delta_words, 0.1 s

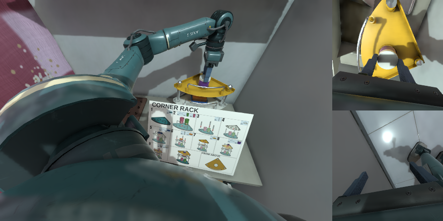R 236 945 -374, 3 100 -1, -94 3 34, 110. L 191 275 496, 0 100 0, 15 0 99, 51. Base. Head 52 46. Camera 1388, 0 72 70, 100 0 0

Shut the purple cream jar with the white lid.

R near 1 L near 1 open 24
